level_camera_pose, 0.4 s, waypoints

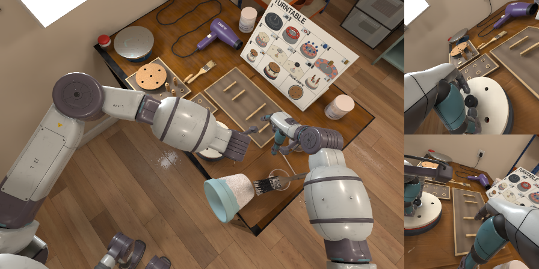R 251 827 298, -17 99 -4, -21 0 98, 85, tips 21 -14 152, 21 130 153, 9 54 93. L 30 879 301, 0 100 0, 67 0 -74, 23, tips 24 -28 133, 25 -89 136, 9 -54 92. Base. Camera 1695, -1 94 34, 100 1 0
R563707324483599496479500598085t500500500i500500500m500500500 L507720325500600500567500426023t500500500i500500500m500500500 B500500500

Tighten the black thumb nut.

Rt500500501 L507720325500600500567500426016t500495500i501506500m500499500
